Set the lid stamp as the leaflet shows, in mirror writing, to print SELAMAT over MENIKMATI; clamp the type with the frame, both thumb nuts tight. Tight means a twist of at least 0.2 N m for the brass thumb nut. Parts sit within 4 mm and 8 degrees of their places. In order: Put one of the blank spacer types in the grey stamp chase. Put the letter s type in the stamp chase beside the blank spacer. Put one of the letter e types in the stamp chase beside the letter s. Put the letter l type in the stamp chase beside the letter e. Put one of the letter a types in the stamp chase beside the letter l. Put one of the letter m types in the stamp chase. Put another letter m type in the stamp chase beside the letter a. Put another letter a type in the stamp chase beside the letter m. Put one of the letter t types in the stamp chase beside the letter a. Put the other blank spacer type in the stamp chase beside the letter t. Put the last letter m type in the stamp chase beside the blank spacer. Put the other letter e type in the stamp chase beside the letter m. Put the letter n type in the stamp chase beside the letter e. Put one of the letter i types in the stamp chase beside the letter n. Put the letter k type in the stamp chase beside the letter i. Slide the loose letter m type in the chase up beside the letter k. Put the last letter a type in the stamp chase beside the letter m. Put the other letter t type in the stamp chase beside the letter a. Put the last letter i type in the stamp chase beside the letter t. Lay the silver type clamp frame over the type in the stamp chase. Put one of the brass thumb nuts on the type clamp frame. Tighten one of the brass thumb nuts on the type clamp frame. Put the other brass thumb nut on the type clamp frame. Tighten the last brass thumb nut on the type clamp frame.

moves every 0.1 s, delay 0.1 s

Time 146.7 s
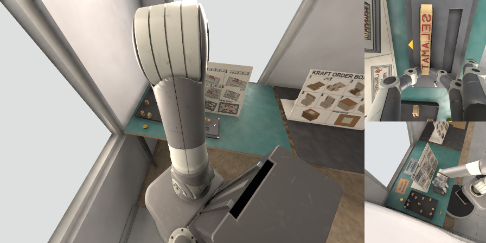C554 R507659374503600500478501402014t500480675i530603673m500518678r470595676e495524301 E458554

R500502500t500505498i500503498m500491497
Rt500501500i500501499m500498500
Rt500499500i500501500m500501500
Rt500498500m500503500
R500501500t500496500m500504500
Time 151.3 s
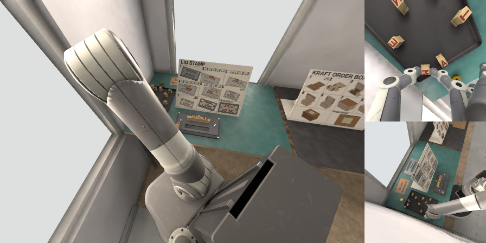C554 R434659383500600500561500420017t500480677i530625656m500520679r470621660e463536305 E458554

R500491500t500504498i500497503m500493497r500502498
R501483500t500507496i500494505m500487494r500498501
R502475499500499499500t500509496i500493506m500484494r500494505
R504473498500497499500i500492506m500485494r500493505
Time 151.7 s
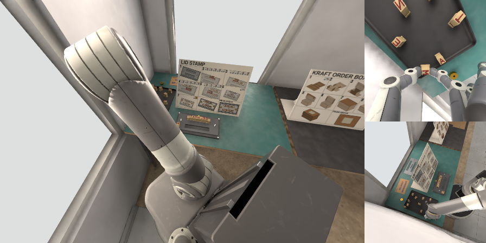C554 R434652383500600500561500421015t500481675i530620661m500519678r470616664e466533303 E458554

R513481496500491500500t500509497i500492506m500485494r500494504
R525491493500484501500i500492506r500495503
R539497489500475501500i500492505r500492505
R550499485501467501500i500492505r500492505
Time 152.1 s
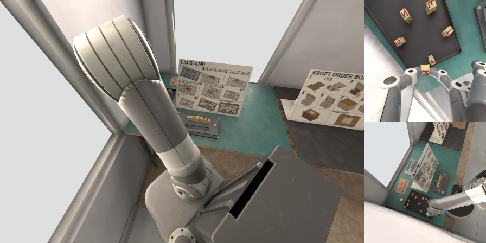C554 R448646379499600501583502444015t500481675i530609668m500519678r470607670e477528299 E458554

R557500484501462501500i500492505r500492505
R560500483500461501500i500492505
R558500483500462501500i500492504
R556499483500462501500i500492504
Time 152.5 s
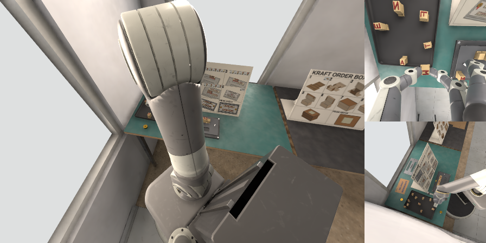C554 R474646372495600501600505500015t500481675i530600674m500519678r470601674e496522293 E458554

R555500484499463500500
R554500485499465500500
R553500485499465501500
R553500485499466501500
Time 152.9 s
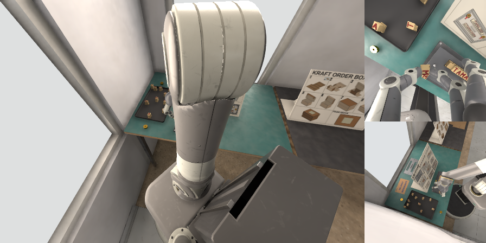C554 R494646366494600498588506547015t500481675i530596676m500519678r470601674e508521286 E458554

R552500486498466500500
R550500486498466499500
R550500486498467499500
R549500487499468500500e508501497
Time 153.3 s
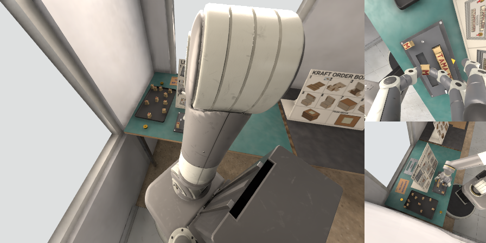C554 R517646359495600494553508584015t500481675i530596676m500519678r470601674e513521283 E458554

R543501488498471500500
R534504491498477499500
R522512495499486498500
R511517498500493499500
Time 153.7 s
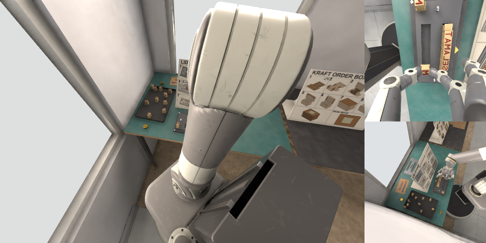C554 R532649355497600491521509597015t500481675i530596676m500519678r470601674e512521285 E458554

R504516499500497499500
R501512500
hold
R500501501
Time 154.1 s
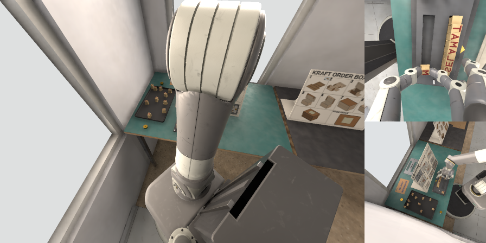C554 R534654354498600491518510598015t500481675i530596676m500519678r470601674e507522291 E458554

R500500500
hold
hold
R500500499500505499500
R500501498500509497500
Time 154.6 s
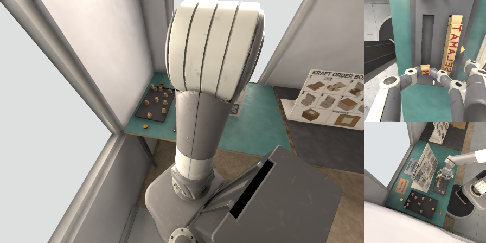C554 R534654354499600491523509597015t500481675i530596676m500519678r470601674e508521290 E458554

R500502499500506498500
R500503500
R501503500
R501503500501500500500
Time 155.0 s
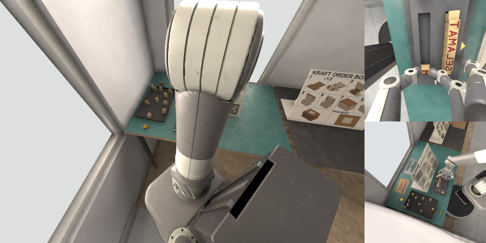C554 R534655354500600491527509596015t500481675i530596676m500519678r470601674e507522291 E458554

R502504499503500499500
R502504497505500499500
R503503497507500499500
R503502497507500498500
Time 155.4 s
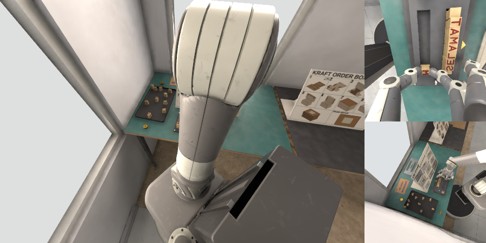C554 R535657354501600498527502596015t500481676i530596676m500519678r470601674e512521286 E458554

R502502498505500499500
R501501499503500500500
hold
hold
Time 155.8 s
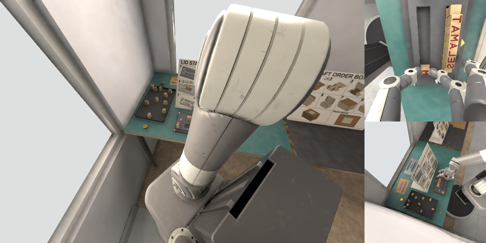C554 R535658353502600503527497596015t500481676i530596676m500519678r470601674e516521281 E458554

hold
Rt500505499m500492498
R501501500t500499500m500499500
Rt500499500m500501500
R500499500t500497500m500503500
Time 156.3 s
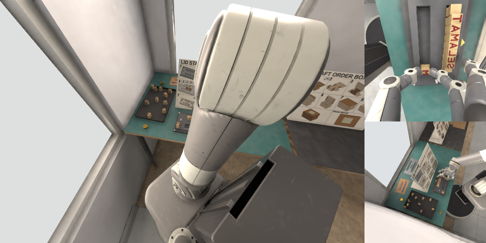C554 R536658353502600503527497596018t500479676i530596676m500520678r470601674e516521281 E458554

Rt500496500m500504500
R500497500m500504500
R500490500t500496500i500510495m500502500r500508495e513502486
R499483500i500518490m500501500r500514491e519503479
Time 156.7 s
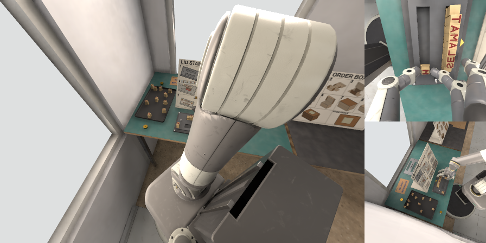C554 R536655353502600503527497596025t500475676i530597675m500524678r470602674e519521278 E458554

R495481500500501500500i500519488r500514491e515503479
R487482501500503500500i500516489r500513490e505501485
R474489504500507501500i500512490r500510492e496499495
R461497507499511501500i500509493r500509493
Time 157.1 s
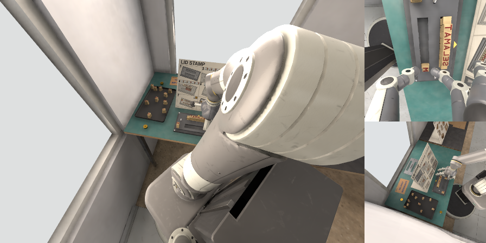C554 R529648354502600504532496595027t500474676i530619662m500524678r470618662e522522271 E458554

R447501511499514502500
R438500514501517503500i500503498
R435499517501519503500r500501499
R435500521501519503500m500501500r500502498
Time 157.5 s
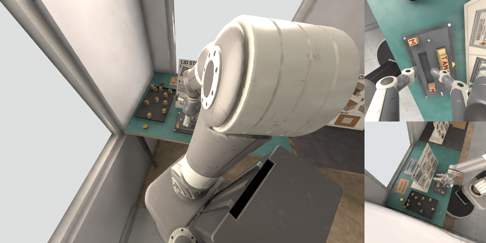C554 R504648360500600503555497583027t500474676i530625657m500524678r470623659e515521278 E458554

R435501525502520504500
R437500527502520504500
R439499531502520504500r500503497
R440500536502521504500
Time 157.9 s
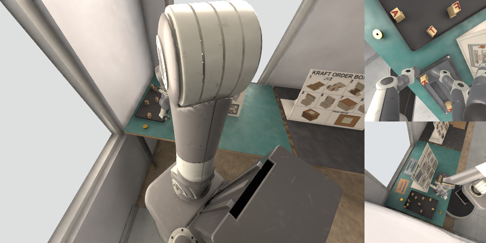C554 R472648373498600506581498559028t500474676i530625657m500525678r470622659e500522291 E458554

R443500539503521503500
R445500542504521503500
R449500545504521503500
R453500547503520503500
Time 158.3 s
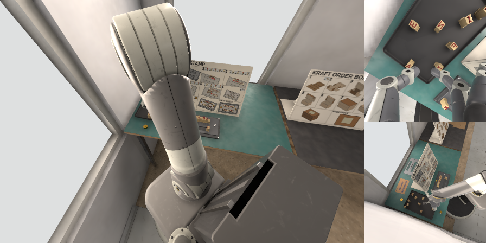C554 R448648392498599510595499530028t500474676i530625657m500525678r470622659e482528304 E458554

R462501543503517502500
R471502535503513502500
R482504524503509502500
R491506515502505501500
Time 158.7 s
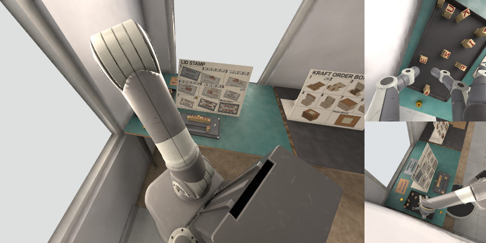C554 R437650404498599512599500513028t500474676i530625657m500525678r470622659e469535313 E458554

R497504508
hold
hold
hold
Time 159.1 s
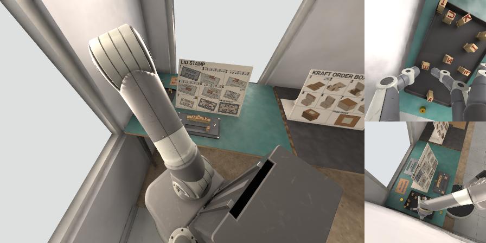C554 R436651406498599513599500512028t500474676i530625657m500525678r470622659e468537315 E458554

hold
R500505500
R501510500501501500500
R501515501
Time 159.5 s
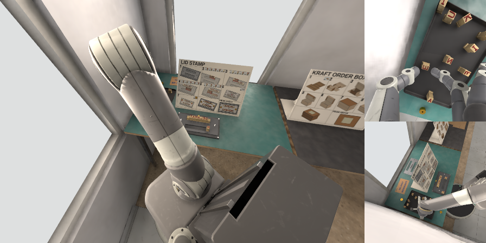C554 R437654406498599514599500511028t500474676i530625657m500525678r470622659e467537315 E458554

R500515500
R500513500
R500509500
hold
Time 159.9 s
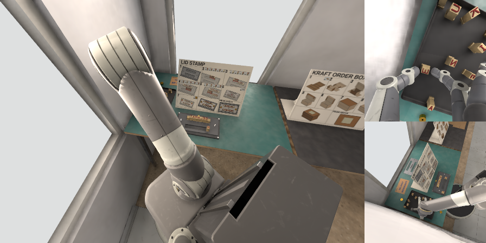C554 R437659406498599514599500511028t500474676i530625657m500525678r470622659e466539317 E458554

R500501500
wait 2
Rt500505500m500494500r500502498
R500501500
R500500500t500505500m500494500
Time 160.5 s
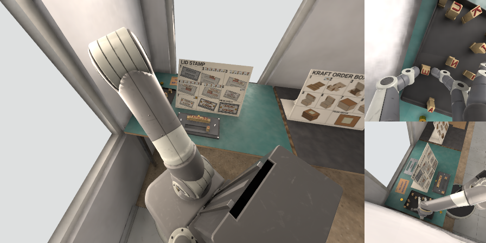C554 R437659406498599514599500511021t500477676i530625657m500521678r470622660e465539317 E458554

Rt500505500m500494500r500503497
R501498500t500501499m500498499
R500497500t500504498i500499501m500492497r500502498
R500490500t500507497i500495504m500487494r500498501
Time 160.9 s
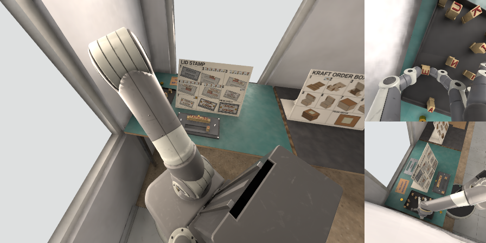C554 R437659406498599514599500511017t500478676i530624657m500519678r470621660e466539317 E458554

R500482500t500510497i500491508m500485494r500494505
R501475499500499500500t500509497r500493505
R504473496500498500500t500509497i500492506r500494504
R511481488500495500500i500492506r500495503
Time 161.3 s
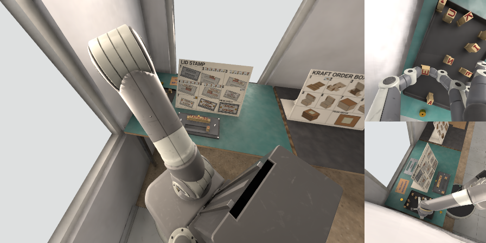C554 R437650406498599515599500512015t500479675i530616664m500518678r470613667e469535313 E458554

R519492479499491500500i500492506r500492505
R531498469499486501500i500492505r500492505
R541499461499482501500i500496502r500492505
R548499457499479501500
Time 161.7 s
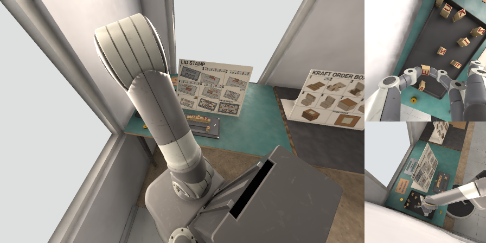C554 R448647395494599514596501529015t500479675i530606671m500518678r470604672e483527303 E458554

R551500457499478501500i500497502
R555500459498477501500i500494503
R557500462498476501500
R559500466498477501500
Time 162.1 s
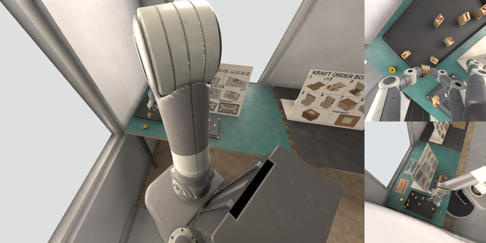C554 R471646377488599510580504560015t500479675i530602673m500518678r470601674e503521290 E458554

R562500469497477501500i500496502r500499500
R564500472497477500500
R564500476497477500500
R564500479497477500500i500498501r500497501
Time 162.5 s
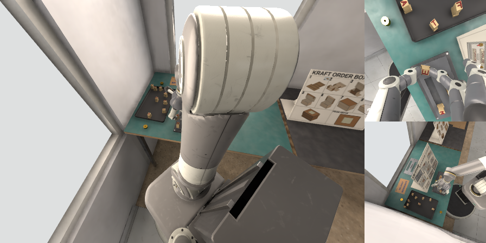C554 R498647363483599503554506584015t500479675i530597675m500518678r470600674e513521280 E458554

R564500483498478499500
R556501488498482499500r500496501
R545502492497486499500
R531509496498491498500
